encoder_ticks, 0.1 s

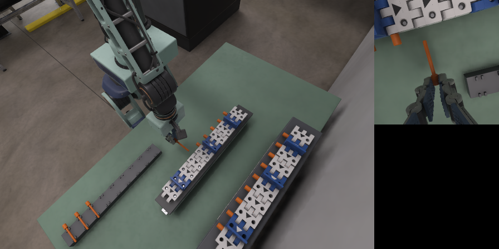R joints 40 21 20 135 -18 26 -6, 339 -127 79, 0 -1 -100, 1 -100 1, 10. Torso joints 381. Base. Camera 598 -273 708, -36 30 -88, 74 66 -8
2507,2289,2278,3584,1846,2345,1979,10,381,0,0,2048

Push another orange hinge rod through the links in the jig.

2505,2300,2282,3564,1851,2354,1976,0,381,0,0,2048
